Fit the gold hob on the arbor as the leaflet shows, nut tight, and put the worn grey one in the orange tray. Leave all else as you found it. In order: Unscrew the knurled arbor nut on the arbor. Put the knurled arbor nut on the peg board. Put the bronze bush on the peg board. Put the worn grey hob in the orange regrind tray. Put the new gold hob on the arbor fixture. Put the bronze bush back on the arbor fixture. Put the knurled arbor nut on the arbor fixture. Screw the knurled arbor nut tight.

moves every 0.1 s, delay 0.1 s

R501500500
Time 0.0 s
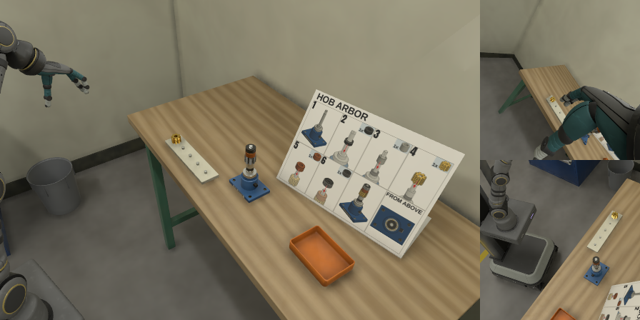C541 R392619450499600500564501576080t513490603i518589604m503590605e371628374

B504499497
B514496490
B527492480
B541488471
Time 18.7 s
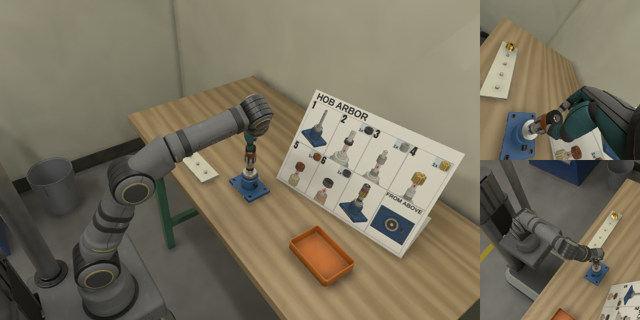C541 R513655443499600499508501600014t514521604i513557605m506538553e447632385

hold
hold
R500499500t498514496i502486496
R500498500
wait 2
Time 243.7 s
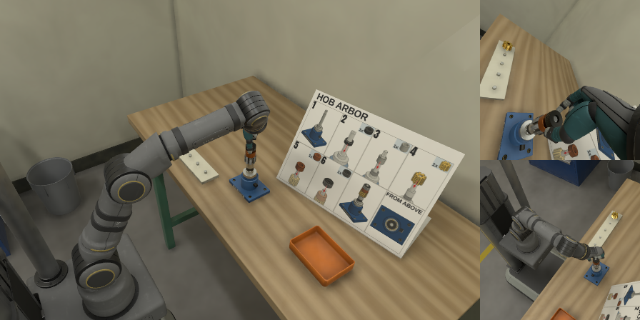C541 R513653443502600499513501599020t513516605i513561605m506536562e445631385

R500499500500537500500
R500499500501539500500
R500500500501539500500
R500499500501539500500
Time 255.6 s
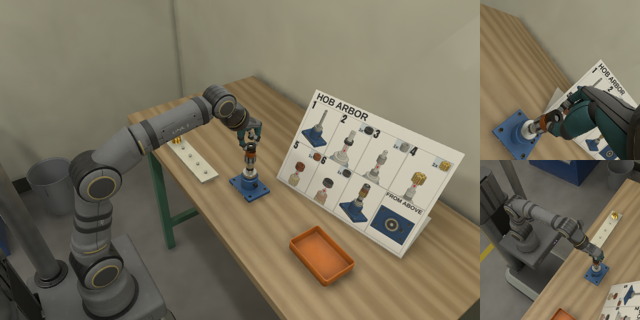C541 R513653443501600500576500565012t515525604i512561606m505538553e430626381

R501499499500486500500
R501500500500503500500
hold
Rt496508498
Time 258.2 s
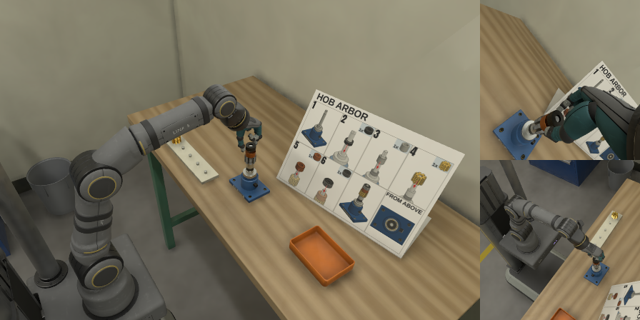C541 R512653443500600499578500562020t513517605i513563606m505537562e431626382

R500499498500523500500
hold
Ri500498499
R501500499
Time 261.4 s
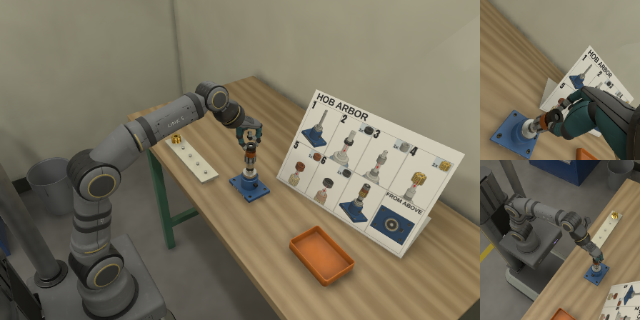C541 R512653443500600499591500541011t512526604i514562605m505538552e429625382

R500500500500490500500
R501500500500487500500
R501500500500486500500
R500500500500486500500
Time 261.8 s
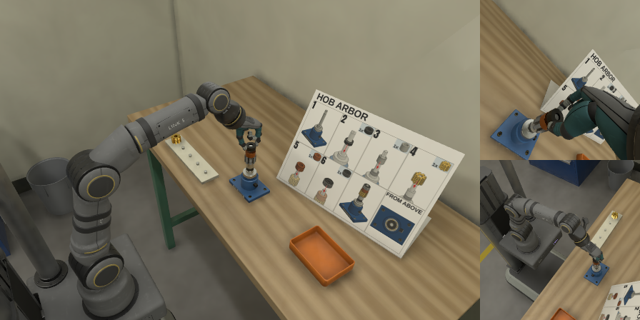C541 R512653443500600499587500549011t513526604i513562605m505538552e429625382

R500500500500486500500
R500500501500486500500
R500499500500485500500t498519493
R500499500500485500500
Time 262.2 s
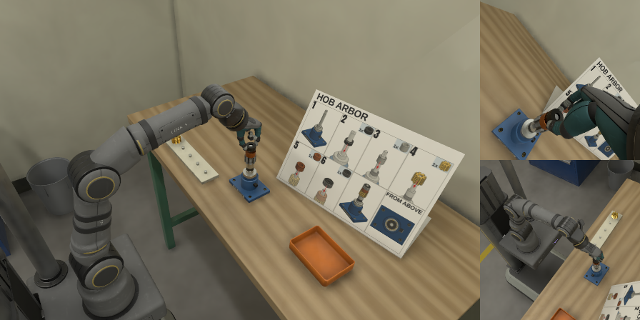C541 R512653443501600499578500563011t516527604i512562605m505538552e430625381

R500500500500486500500
R500500500500486500500
R501500499500486500500t496519493
R502499498500486500500
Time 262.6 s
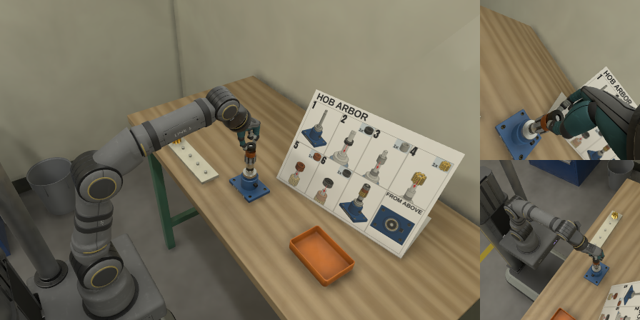C541 R512653443501600499567500575010t515527604i513562605m505538552e431626381

R502499499500486500500
R502500499500486500500
R501500499500486500500t495518493
R501500499500486500500
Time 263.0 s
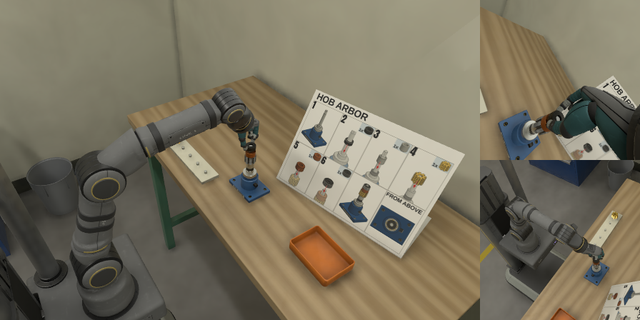C541 R512653443501600500553500585009t516528604i513561605m505538552e433626382

R502499498500486500500
R503500498500486500500
R501500498500486500500
R501500499499486500500
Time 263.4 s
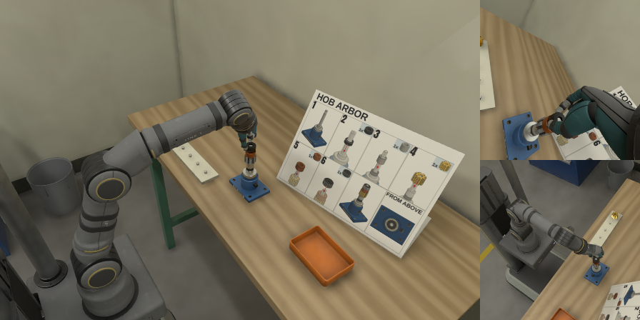C541 R511653443501600500539500592007t515528604i514558605m505538552e436627383

R501500499499487500500
R503499498500487500500t496519493i501485495
R503499498500489500500
R503499498500492500500
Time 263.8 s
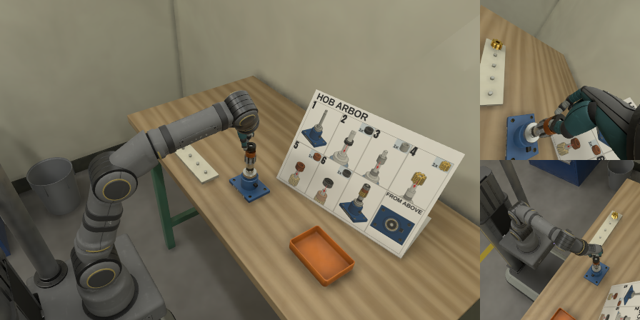C541 R510653443501600499523500597003t514530604i514554604m505538552e439628383

hold
hold
hold
R501500500500500500500
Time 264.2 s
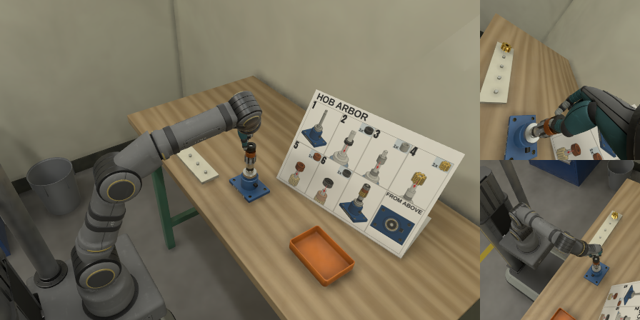C541 R510653443501600500516500599002t514531604i514554604m505538552e441629384

hold
R502499500
Rt502517493i501489496
R505498500
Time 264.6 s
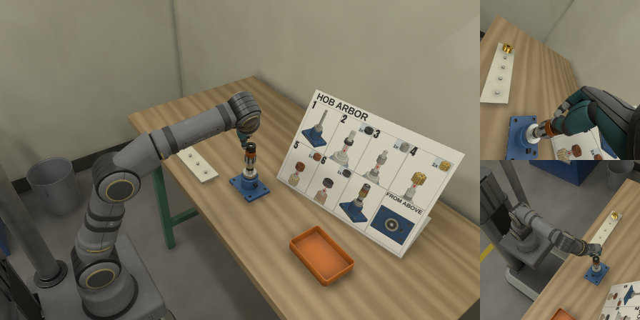C541 R509653443501600500515500599000t513535603i515548602m505538552e440629384

R502500500500500500500
Rt499511495i501490497
R501501498
Rt499509496i502489496
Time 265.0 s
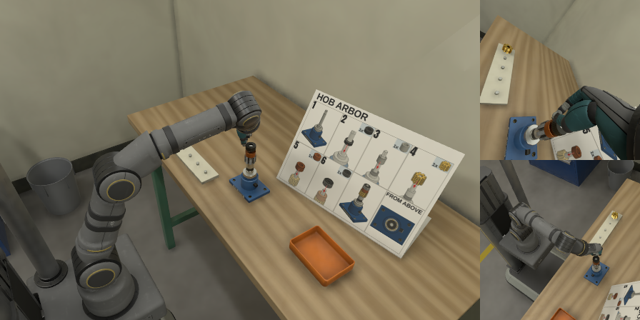C541 R509653444501600500515500599000t516543601i514548603m505538552e440629384

Rt499510496i502488495
Ri502487494
Rt499511495
Ri503486494
hold
R502501499
Rt496494503i498502501m500499510
Ri498502502
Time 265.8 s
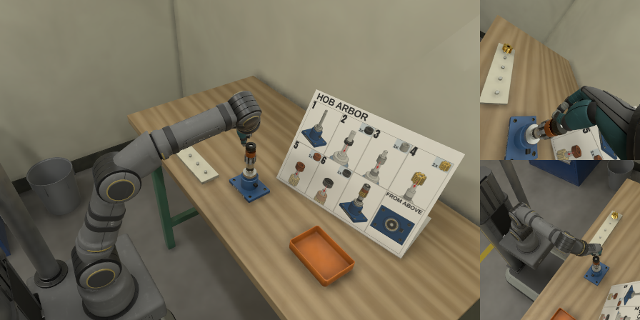C541 R509653444501600500515500599000t517544601i515548604m505538552e440629384

Ri498500501
Ri500498501
R501501499i500496500
Ri500495500
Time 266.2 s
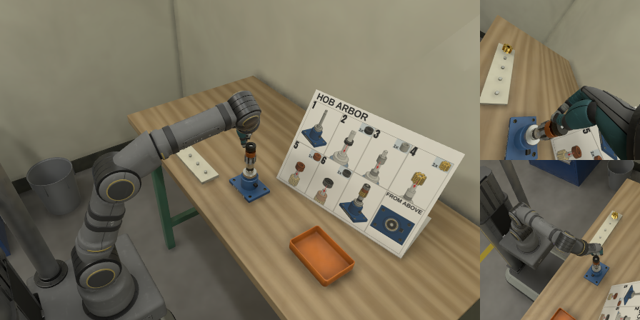C541 R509653444501600500515500599000t515540603i513549606m505537562e440629384

Ri501494499
Rt498499500i501494499
Rt499509497i502488496m500500499
Rt500516493i503481492m500500497
Rt500520491i504478489
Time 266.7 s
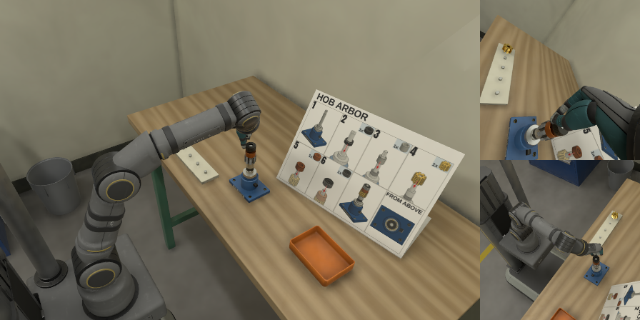C541 R509653444501600500515500599000t515539604i514546606m505537562e440629384

Rt500517492i503480490
Rt499504497i501492495m500500501
Rt498486500i499508499m500500502
Rt497478501i498516500m500500503
Rt497479501
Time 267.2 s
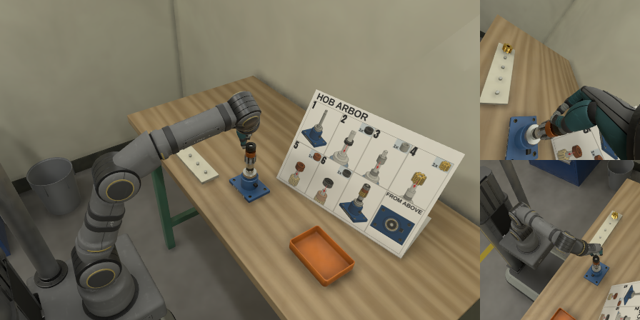C541 R509653444501600500515500599000t515535603i514549605m505537561e440629384

Rt498485501
Rt499494500
Rt500498500
hold
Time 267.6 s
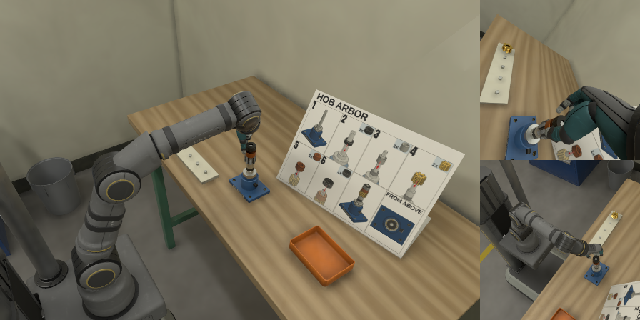C541 R509653444501600500515500599020t512516604i513562606m505537562e440629384

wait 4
Rt500505500i500494500
hold
Rt500505500i500494500
Rt500505500i500494500
Rt500504500i500494500
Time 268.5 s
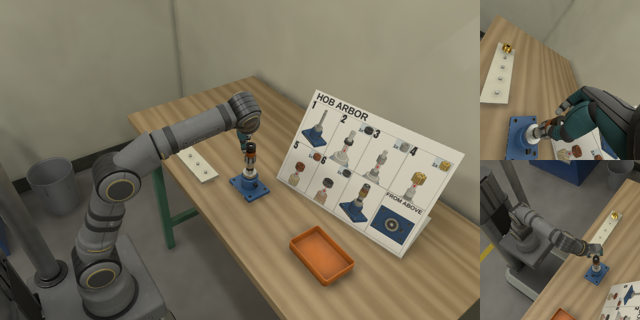C541 R509653444501600500515500599013t513521604i513557606m505537562e440629384

Rt500504500i500494500
Rt500504500i501493500
Rt500504500i501493500
Rt500505500i501492499
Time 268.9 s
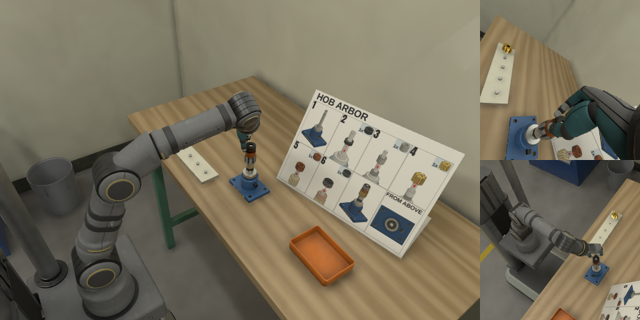C541 R509653444501600500515500599006t513525605i513551606m505537562e440629384

Rt500505500i501493499
Rt500505500
Rt500505500
Rt500503499i501494498
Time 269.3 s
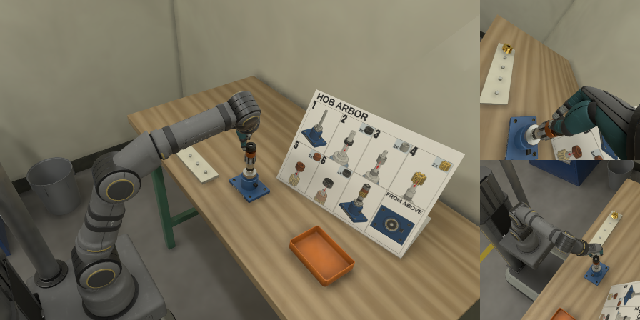C541 R509653444501600500515500599000t513530605i514546606m505537562e440629384

Rt500506498i501490497m500500498
Rt500508496i501488495m500500497
R501499500i501491496
R501499499t500508497i502490496m500500497
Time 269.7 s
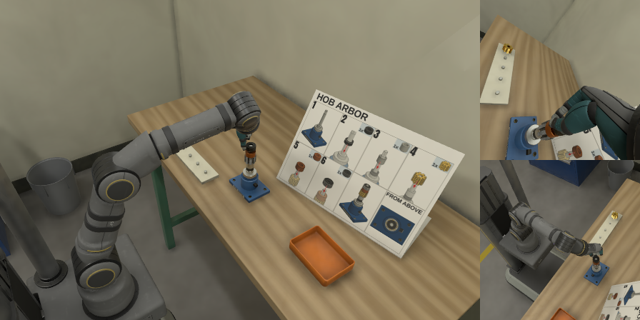C541 R509653444501600500515500599000t513533604i514542605m505537561e440629384

hold
Rm500500497
hold
Rm500500497
hold
